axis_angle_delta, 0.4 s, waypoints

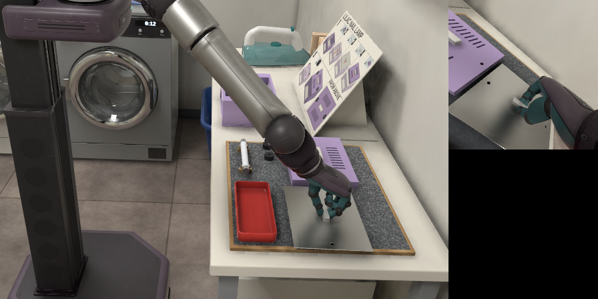R 635 -386 33, 2 4 -100, 100 9 3, 5, tips 15 37 123, 16 57 124, 5 57 124, -9 41 57, -20 38 54. Base. Camera 369 -1260 685, 4 86 -50, 100 -1 5

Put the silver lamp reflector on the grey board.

position: 0.0 0.1 -0.9; rotation: -0.70 -0.62 -0.36 0.2; gripper: 0.0; thumb: 0.3 3.3 -1.7; index: 0.3 -1.9 -0.9; middle: 0.0 -1.4 -0.7; ring: 0.0 0.0 -0.1; little: 0.0 0.1 0.0
base: 0.0 0.0 0.0
